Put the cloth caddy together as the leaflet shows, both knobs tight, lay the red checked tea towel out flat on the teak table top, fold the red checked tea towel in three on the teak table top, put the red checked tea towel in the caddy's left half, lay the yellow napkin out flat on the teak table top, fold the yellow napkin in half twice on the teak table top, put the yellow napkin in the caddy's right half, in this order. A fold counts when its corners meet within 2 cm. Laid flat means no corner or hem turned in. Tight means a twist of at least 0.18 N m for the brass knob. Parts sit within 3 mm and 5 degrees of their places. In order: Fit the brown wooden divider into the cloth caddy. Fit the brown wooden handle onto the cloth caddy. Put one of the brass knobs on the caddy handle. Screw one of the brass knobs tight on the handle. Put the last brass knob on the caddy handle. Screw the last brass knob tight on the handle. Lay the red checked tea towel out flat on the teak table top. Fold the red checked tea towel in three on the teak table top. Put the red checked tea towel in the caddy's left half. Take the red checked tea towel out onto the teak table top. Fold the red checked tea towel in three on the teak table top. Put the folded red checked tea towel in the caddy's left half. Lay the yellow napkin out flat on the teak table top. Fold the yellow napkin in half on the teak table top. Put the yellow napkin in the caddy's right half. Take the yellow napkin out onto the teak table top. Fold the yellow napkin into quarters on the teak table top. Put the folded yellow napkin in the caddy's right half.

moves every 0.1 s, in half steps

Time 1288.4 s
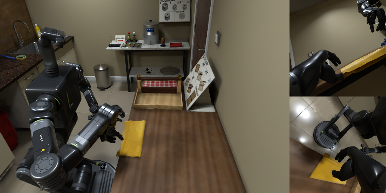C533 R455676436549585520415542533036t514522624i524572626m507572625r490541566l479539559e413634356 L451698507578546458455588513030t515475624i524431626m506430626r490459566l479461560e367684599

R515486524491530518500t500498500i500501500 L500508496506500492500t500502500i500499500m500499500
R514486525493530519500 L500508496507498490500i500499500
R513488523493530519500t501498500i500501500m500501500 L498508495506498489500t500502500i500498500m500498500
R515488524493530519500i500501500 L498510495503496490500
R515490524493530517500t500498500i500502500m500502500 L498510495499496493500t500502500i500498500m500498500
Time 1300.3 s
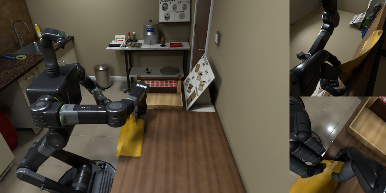C533 R476696498481583447502554584049t515515624i524579626m507579626r490541566l479539559e458634431 L462686495582552476472573563000t516462624i523447625m506447625r490458559l479459553e386688595

R498498474
R496498478
R496498482
hold
hold
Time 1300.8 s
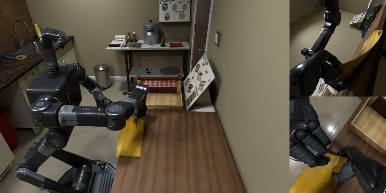C533 R476697494482583447502554584049t515515624i524579626m507579626r490541566l479539559e458634427 L462686495582552476472573563000t516462624i523447625m506447625r490458559l479459553e386688595

hold
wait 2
R501496498499498502500t500503500i500499500m499498500
R504496497498498504500t501507499i500496499m499496499r500500499l500500499
R504496497497498505500t500504500i500495500m500495500r500499500l501500500
R504498497497500505500t500504500i500498500m500498500
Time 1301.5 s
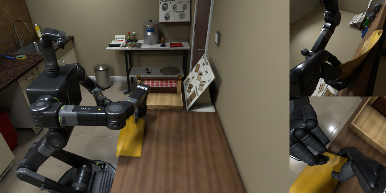C533 R477696494480582446500555583041t515520624i524576625m506576625r490540565l479539559e458634428 L462686495582552476472573562000t516462624i523447625m506447625r490458559l479459553e386688595

R503498499498500508500t500500501i500499500m500499500r500500501l500500501
R503496499498498508500t500503500i500495500m500495500
R502496501t500504500
R501498503498500504500t500505500i500493500m500495500
R499500506498500504500t500504500i500495500m500495500e499494515
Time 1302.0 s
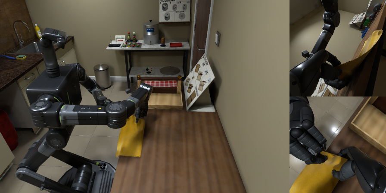C533 R477696494476580444497557582031t515524624i524570625m506570625r490540566l479539560e458635431 L462686495582552476472573563000t516462624i523447625m506447625r490458559l479459553e386688595

R498500508t500506500i500495500m500495500
R499500506499500502500i500495500m500495500
R500500504499500502500t500506500i500495500m500495500
R500500504499500502500i500495500m500495500
R498500504t500504500i500495500m500495500
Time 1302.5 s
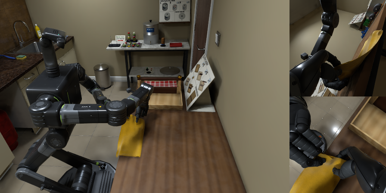C533 R477696496475578443495558582016t515531625i524562625m506562625r490540566l479539560e458635435 L462686495582552476472573563000t516462624i523447625m506447625r490458559l479459553e386688595

R498500504t500505500i500495500m500495500
R498500504t500505500i500495500m500495500
Rt500505500i500495500m500495500
Rt500505500i500494500m500494500
Rt499505500i500494500m500494500
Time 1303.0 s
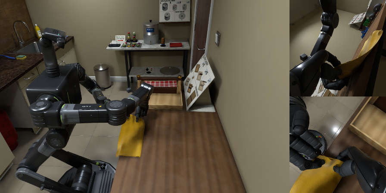C533 R477697497474578443495558582002t516538625i524554626m506555626r490540566l479539560e458635436 L462686495582552476472573562000t516462624i523447625m506447625r490458559l479459553e386688595

Rt499505500i500494500m500494500
Rt500506500i500494499m500494500
Rt500507499
Rt500506498i499496499m500496498
Rt501512496i497494498m499493496r500500498l500500498
Rt501517494i497491497m499491495r500500497
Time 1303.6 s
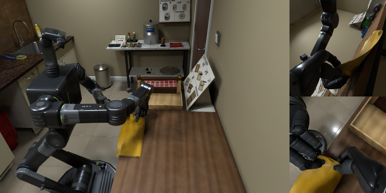C533 R477697497474578443495558582000t515538626i524549625m507551627r490540566l479539560e458635436 L462686495582552476472573562000t516462624i523447625m506447625r490458559l479459553e386688595

Rt501519494i497492497m499491495l501500497
Ri497492497r500500497
Rr500500497l501501497
Rr500500497
Rr500500497l500500498
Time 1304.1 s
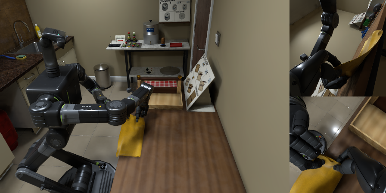C533 R477697497474578443495558582000t515539626i524549625m507551627r490540561l479540555e458635436 L462686495582552476472573563000t516462624i523447625m506447625r490458559l479459553e386688595

R497496496r500500497l500500498 L496498498
R497490494503500499500l500500498 L493498496505504498500
R497484489506500497500r500501497l500501498 L490496493511508497500
R498480486507502495500l500501498 L489494490513510496500
R496476482508502493500 L489492487516512495500
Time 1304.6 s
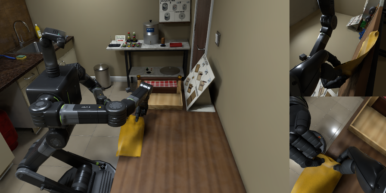C533 R477695496476580446496555583000t515539626i524549625m507551627r490541557l479541552e458634432 L461685494582552476476570568000t516462624i523447625m506447625r490458559l479459553e388686597

R493472478510502494500r500501499l500501499 L488492485519516494500
R491472477511502492500 L487490482520516492500
R492472476513504493500r499502499 L490490481521516491500
R492474471514504491500 L491490477521516491500
R492474469514502491500 L492488473523516491500
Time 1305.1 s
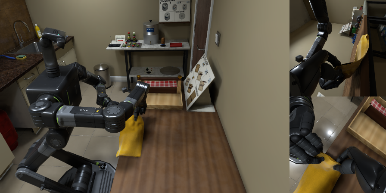C533 R476688491480587455502547588000t515539626i524549625m507551627r490543556l478542551e458631419 L459684490582550474490558581000t516462624i523447625m506447625r490458559l479459553e399680600

R493476467514502491500 L490488472523516491500
R493478467515502492500 L491488470521516491500
R491482466516502490500 L491490470521516491500
R491486466515502492500e482496439 L490490472520516492500
R493488467515502492500 L490490472522516493500
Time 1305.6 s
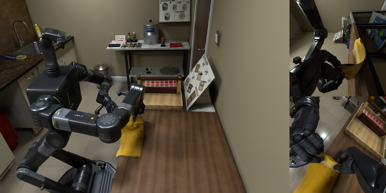C533 R474684483487593466507535594000t515539626i524549625m507551627r490543556l478542551e455631403 L457681483583549472506542590000t515462624i523447625m506447625r490458559l479459553e413675597

R495490466517502493500 L492494471522516493500
R493492465517500493500 L493494469520516492500
R494494463517500493500 L496494469520516492500
R494492463518500491500 L494494468522518493500
R495492466518502491500 L493496469522518493500t500495499e562454472
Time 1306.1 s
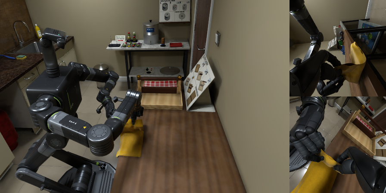C533 R474683475493598481509520598000t515539626i524549625m507551627r490543556l478542551e448633388 L456680475582549469521525595000t515462624i523447625m506447625r490458559l479459553e427668592

R494494468517502493500 L493496469522518493500
R494496468517500493500 L493496469520516492500
R493498467519500494500 L495496470520516492500m500502499
R493498465521500495500 L495496470520516492500i500503499
R493502465522500498500 L495498470520516492500
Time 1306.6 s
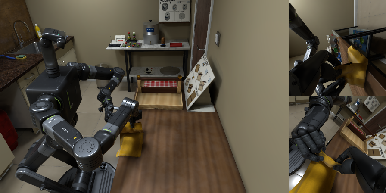C533 R473682468498600497510503599000t515539626i524549625m507551627r490543556l478542551e438637375 L455680467581549466535506593000t515462624i524447625m506447625r490458559l479459553e441657584

R495504466523500499500 L495502470521516491500
R495506466524500497500 L495506470519516490500t500495498
R495508466524500497500 L494506472519516490500
R494510468524500497500 L494508472519516490500
R494510468523500499500 L493510474519516490500
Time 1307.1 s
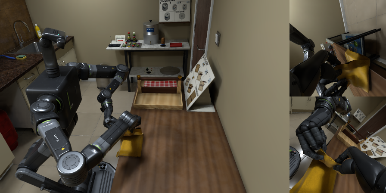C533 R472684460501598517510483598000t515539626i524549625m507551627r490543556l478542551e425643365 L454682459580548463548487587000t515462624i524447625m506447625r490458559l479459553e450648573

R494512468523502499500 L496510473519516490500
R494512468523502499500 L496510473519516490500
R494514468522500496500 L494512472520516488500
R495512470522500496500e458510481 L493512474520516488500
R495514470522500498500 L495512475519516490500
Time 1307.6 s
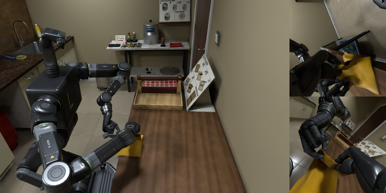C533 R471687452503593537510463592000t515539626i524549625m507551627r490543556l478542551e414647358 L453686452579546461557467576000t515462624i524447625m506447625r490458559l479459553e456639561

R495514470522500498500 L495512475519516490500t500494498i499503499
R494518472522498498500 L494516477517518489500
R496520473522500498500 L494518477518518487500
R497520476519500499500 L495518479517516489500
R498520478516500499500 L497516480516514490500
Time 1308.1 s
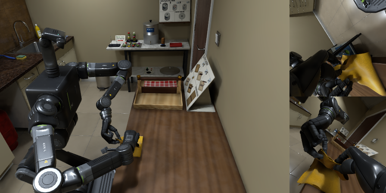C533 R470691445504585553509447584000t515539626i524549625m507551627r490543556l478542551e406651356 L452690445578545456562451561000t515462624i524447625m506447625r490458559l479459553e459631549

R496518482514500498500 L495514484514512491500t501495499
R497514489512500499500 L497510489510510494500
R497506494507500499500 L497506494506506497500
R498500499
hold
